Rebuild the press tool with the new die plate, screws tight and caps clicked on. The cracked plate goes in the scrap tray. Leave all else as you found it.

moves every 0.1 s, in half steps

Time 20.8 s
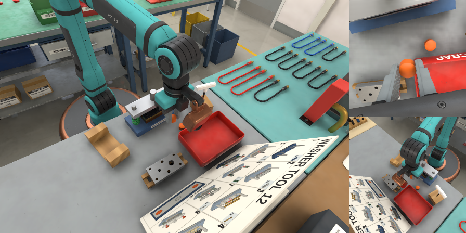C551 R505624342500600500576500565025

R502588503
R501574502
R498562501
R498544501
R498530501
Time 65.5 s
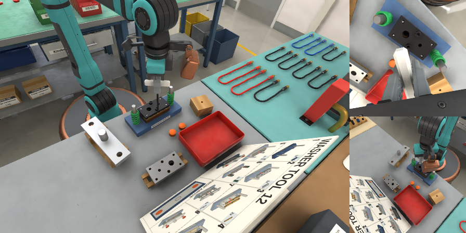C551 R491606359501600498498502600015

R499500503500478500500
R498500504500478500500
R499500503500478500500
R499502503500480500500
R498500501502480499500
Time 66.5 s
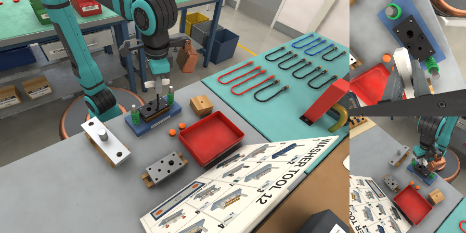C551 R491606359502600498468502595015

R498500501500478500500
R498500501500478500500
R498502501500478500500
R498500501500480500500
R498500501500480500500
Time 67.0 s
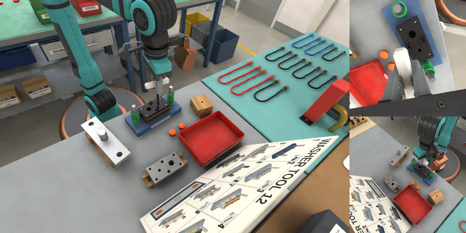C551 R491606359502600499454502589015

R498500501500480500500
R500500504498478501500
R500502504498478501500
R499500503500478500500
R497500502502478499500
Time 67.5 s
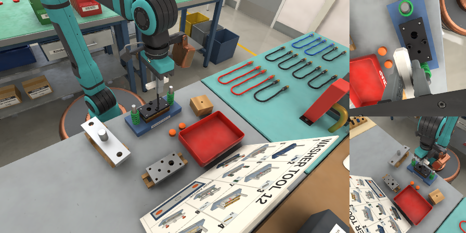C551 R491606360502600498441503581015

R497500502502478499500
R497502502500478500500
R497502502500478500500
R497500502500480500500
R500500500501480502500
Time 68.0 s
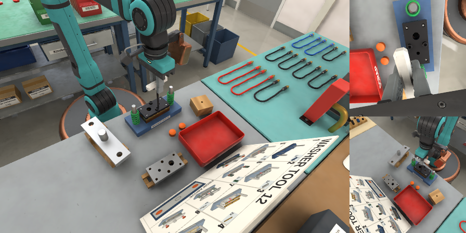C551 R491606359503600499429503571015

R500500500501480502500
R500500500501478502500
R499502503500478500500
R499500505497478499500
R499500505497478499500
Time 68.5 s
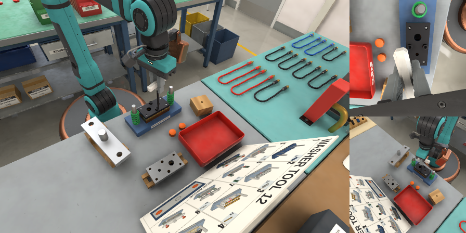C551 R491606359502600499420502559015

R499500503500478500500
R498500501502478499500
R497502502502480499500
R499502503500480500500
R498500501500480500500
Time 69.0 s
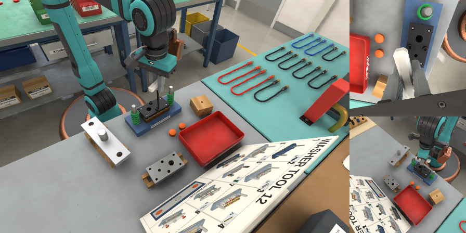C551 R491606360503600499412503548015

R498500501501478502500
R497500502500478500500
R498502501500478500500
R498500501500478500500
R500500500501478502500
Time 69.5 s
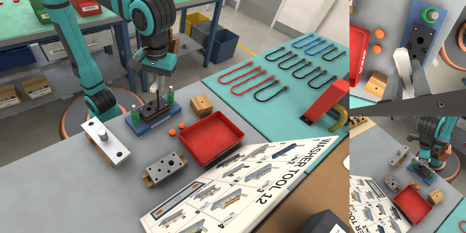C551 R491606360503600500405503532015

R498500501500478500500
R499502503498480501500
R497500502499480498500
R498500501500482500500
R498500501
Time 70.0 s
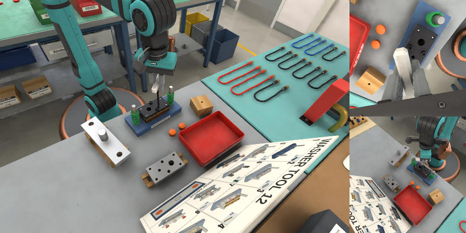C551 R491606359503600500402503518015

hold
hold
hold
R498496501
R498494501
R498490501
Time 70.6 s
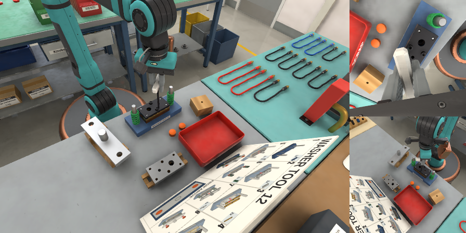C551 R491605359502600501401502516015

R497488502
hold
hold
R499496503
hold
R499496503500520500500
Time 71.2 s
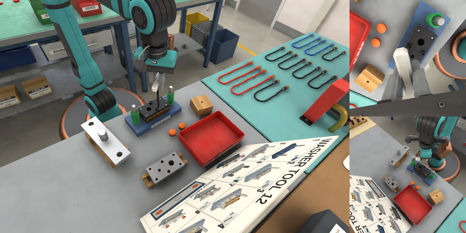C551 R491604359502600500401502516015

R498498501500554500500
R498498501500588500500
R498498501500606500500
R500498500500612500500
R498496501499612498500
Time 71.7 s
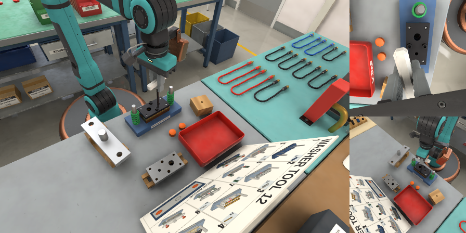C551 R491604359502600499425502566015

R498498501499612498500
R497498502499612498500
R498498501500612500500
R498498501500612500500
R498496501500612500500
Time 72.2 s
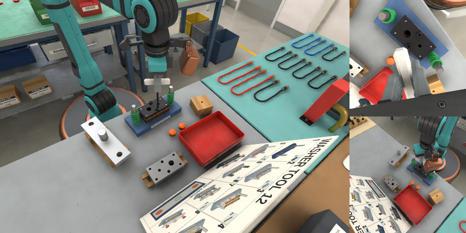C551 R491604359501600498496502600015

R498496501500612500500
R497496502499612498500
R498498501500612500500
R498498501500612500500
R498498501500614500500
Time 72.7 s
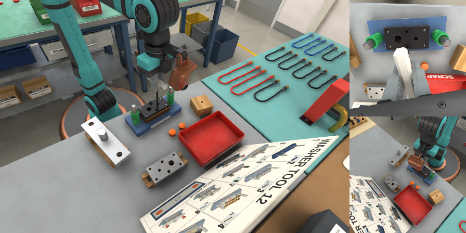C551 R491604359499600498570502571015

R499498503498594501500
R499498503498560501500
R499498503
hold
hold
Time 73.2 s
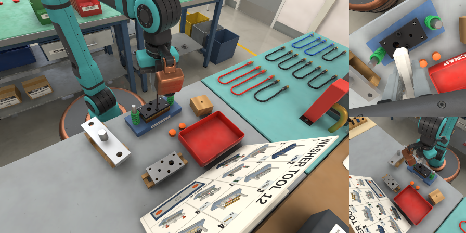C551 R491604359498600498593502536015

hold
hold
hold
R499498503
hold
R498498504
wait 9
R500496500
hold
hold
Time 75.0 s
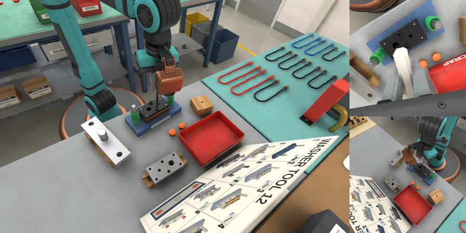C551 R491604360498600498593502536015

R498498501
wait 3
R498500501
R498502501
R498504501
R499504503
R499504503
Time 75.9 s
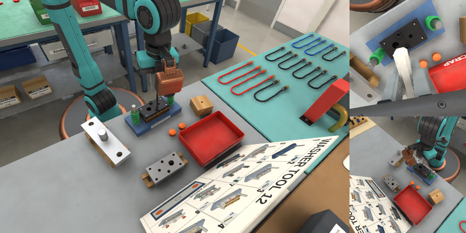C551 R491605359498600498593502536015

R499504503
R498504501
R498504501
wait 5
R498502501
hold
hold
hold
hold
R498500501
hold
R498498501
hold
hold
R497498499
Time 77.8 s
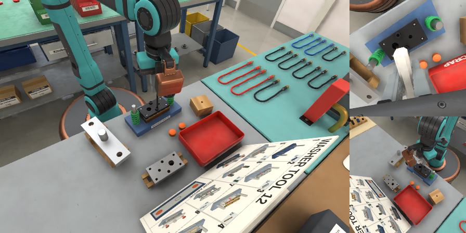C551 R491606360498600498593502536015

hold
hold
R497496499
R498496501
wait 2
R498500501
R498502501
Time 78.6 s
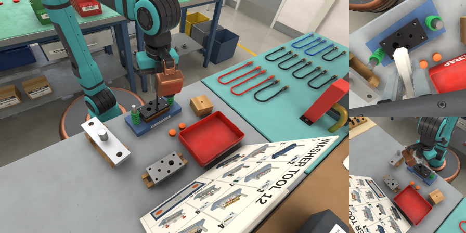C551 R491605359498600498593502536015

R498504501
R498504501500506500500
R498504501500512500500
R498502501500520500500
R498502501500522500500
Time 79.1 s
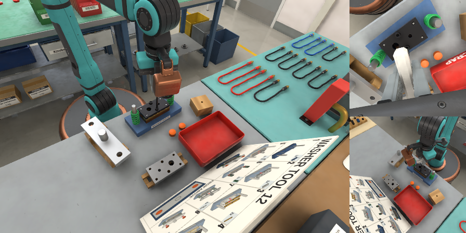C551 R491606359498600498596502529015

R498502501500524500500
R498502501500524500500
R498502501500524500500
R497502502500524500500
R497502502500524500500
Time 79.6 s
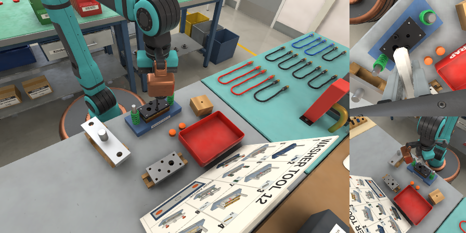C551 R491606359498600499599502514015

R497502502500526500500
R497502502500526500500
R500502500501526502500
R500502500501520502500
hold
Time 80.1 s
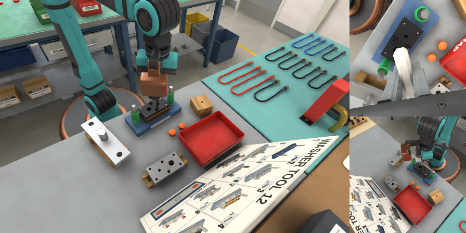C551 R491606359498600499600502496015

R498500501
R498500501
R498498501
R498496501
R497496502
hold
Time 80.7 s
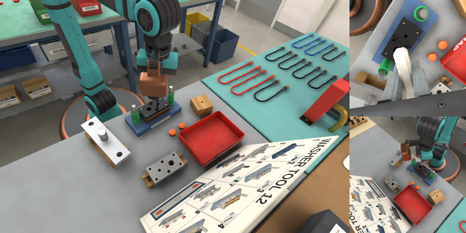C551 R491605359498600499600502495015

R496498505
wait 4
R498500501
R498502501
R498504501
R498504501500496500500
R498504501500490500500
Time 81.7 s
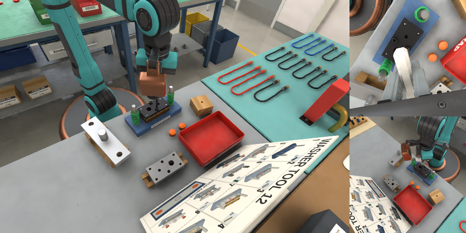C551 R491606359498600499600502496015

R498502501500482500500
R498502501500478500500
R498502501500476500500
R499500503500476500500
R499500503500476500500
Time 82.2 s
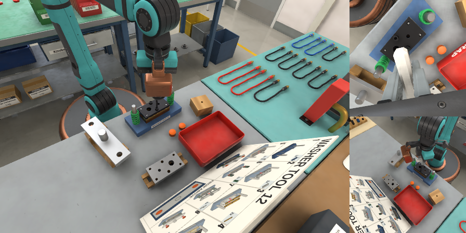C551 R491606359498600499599502511015

R500502500500476500500
R500502500500476500500
R500502500500474500500
R498502501499474498500
R498502501499474498500
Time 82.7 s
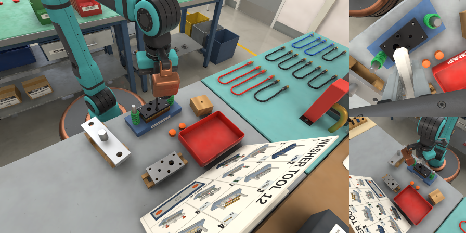C551 R491606359498600499596502529015

R498498501500508500500
hold
hold
hold
hold
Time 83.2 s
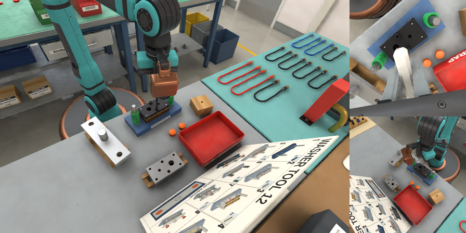C551 R491606359498600499597503524015

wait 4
R498498501500498500500
R498498501500494500500
R498498501500488500500
R498500501500486500500
R498500501500484500500
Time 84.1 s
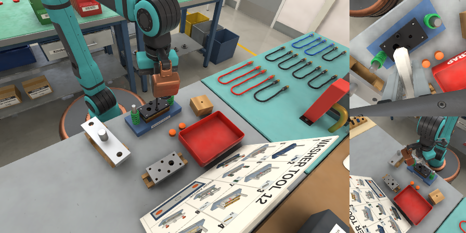C551 R491606359498600499596503529015

R498500501500484500500
R498498501500484500500
R498498501500486500500
R498498501500486500500
R498500501500486500500
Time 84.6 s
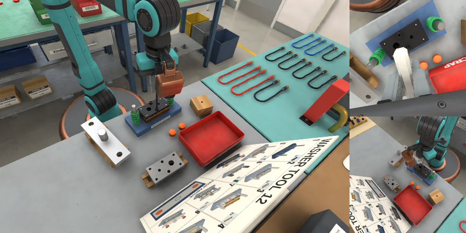C551 R491606359498600499592502539015

R501498502498484501500
R499498503497484499500
R498498501499484498500
R498498501499486498500
R500498500500486500500
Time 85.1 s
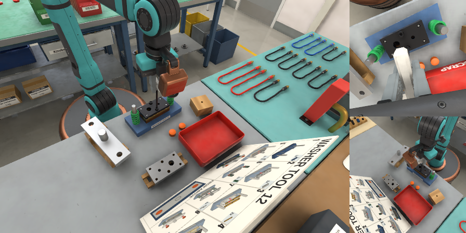C551 R491606359498600498587502549015

R500500500500486500500
R500498500500486500500
R498498501499484498500
R498498501499484498500
R498498501499484498500
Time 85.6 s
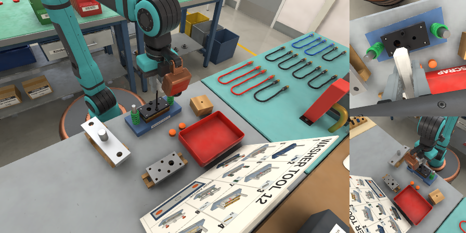C551 R491606359498600499581503558015

R498500501499486498500
R498500501499486498500
R498498501499486498500
R498498501499484498500
R500498500500484500500
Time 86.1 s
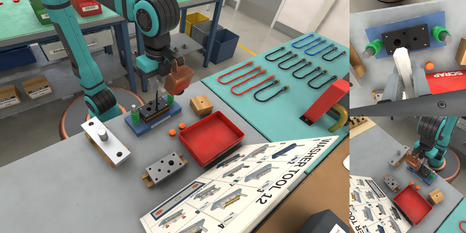C551 R491606359498600499575502566015

R500498500500484500500
R501498502498486501500
R498498501497486499500
R498498501500504500500
hold
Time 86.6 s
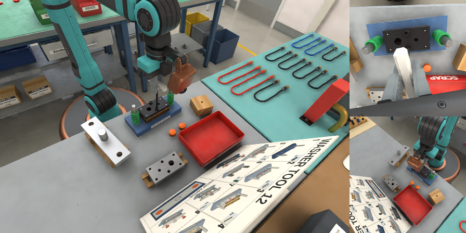C551 R491606360498600498568503573015

hold
hold
hold
hold
R498500501
R498502501
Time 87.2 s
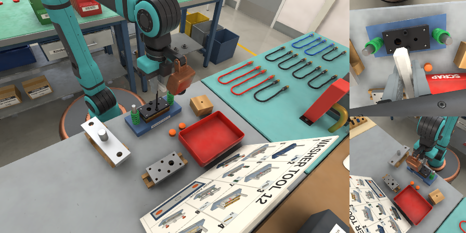C551 R491606359498600499571502570015

R498504501
hold
hold
hold
R498500501
R498502501
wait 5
R498504501
hold
R498506501500492500500
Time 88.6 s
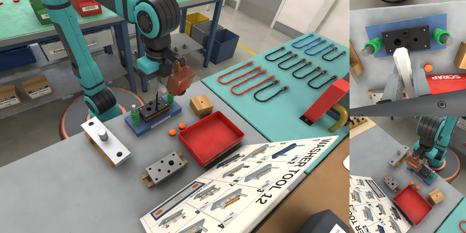C551 R491607359498600499571502570015

R498504501500478500500
R499504503500462500500
R499506503500454500500
R498506504499452498500
R499504503499452498500
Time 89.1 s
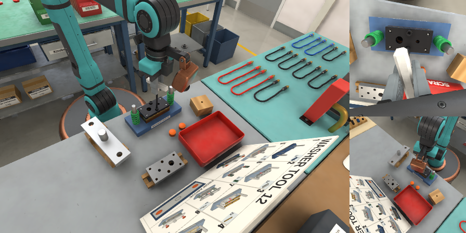C551 R491607360498600498550502586015

R500504500502452499500
R499506498502452499500
R500506500502452499500
R498504501499452498500
R498504501499452498500
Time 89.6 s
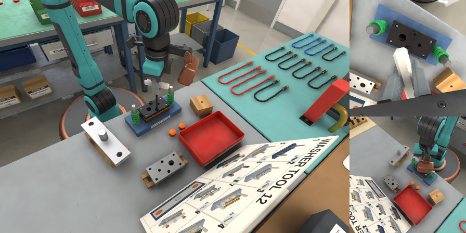C551 R491607360499600499518501598015

R499504503499452498500
R499506503499452498500
R499506503499452498500
R500504500502450499500
R498504501502452499500
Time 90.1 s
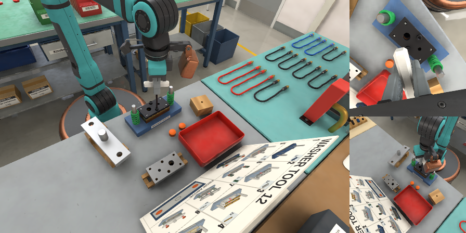C551 R491607360499600499484501599015

R498506501502452499500
R498504504499452498500
R498504501501452497500
R500504500502452499500
R498506501502452499500
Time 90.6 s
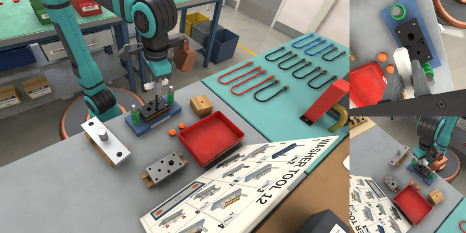C551 R490607359500600500452500588015

R499506503499452498500
R499504503499452498500
R498504501501452497500
R498504501502452499500
R498506501502452499500
